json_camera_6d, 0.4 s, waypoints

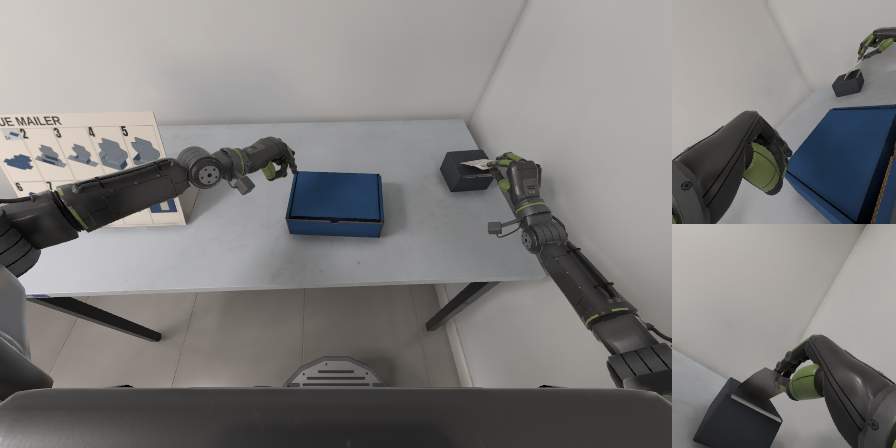R 424 -153 692, -8 -49 87, -4 -87 -49, 0, tips 15 42 124, 25 51 125, 7 53 125, -10 43 56, -22 42 51. L -110 -135 657, 42 27 87, -54 84 0, 0, tips 21 -45 80, 17 -48 124, 6 -43 75, -10 -40 66, -23 -38 60. Base. Head 0 55. Camera 1419, 0 -57 -82
{"right": {"position": [0.424, -0.153, 0.692], "rotation": [-0.995, 0.079, -0.053, -0.043, -0.871, -0.490], "gripper": 0.000, "thumb": [0.015, 0.042, 0.124], "index": [0.025, 0.051, 0.125], "middle": [0.007, 0.053, 0.125], "ring": [-0.010, 0.043, 0.056], "little": [-0.022, 0.042, 0.051]}, "left": {"position": [-0.110, -0.135, 0.657], "rotation": [0.729, 0.469, -0.498, -0.542, 0.840, -0.003], "gripper": 0.000, "thumb": [0.021, -0.045, 0.080], "index": [0.017, -0.048, 0.124], "middle": [0.006, -0.043, 0.075], "ring": [-0.010, -0.040, 0.066], "little": [-0.023, -0.038, 0.060]}, "base": [0.000, 0.000, 0.000], "head": [0.000, 0.961]}

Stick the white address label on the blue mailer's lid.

{"right": {"position": [0.423, -0.155, 0.686], "rotation": [-0.996, 0.072, -0.048, -0.038, -0.869, -0.494], "gripper": 0.000, "thumb": [0.017, 0.054, 0.119], "index": [0.022, 0.043, 0.122], "middle": [0.006, 0.048, 0.122], "ring": [-0.011, 0.042, 0.056], "little": [-0.021, 0.041, 0.052]}, "left": {"position": [-0.110, -0.135, 0.657], "rotation": [0.729, 0.468, -0.499, -0.542, 0.841, -0.002], "gripper": 0.000, "thumb": [0.020, -0.044, 0.081], "index": [0.017, -0.048, 0.124], "middle": [0.006, -0.043, 0.075], "ring": [-0.010, -0.040, 0.066], "little": [-0.022, -0.039, 0.061]}, "base": [0.000, 0.000, 0.000], "head": [0.001, 0.961]}
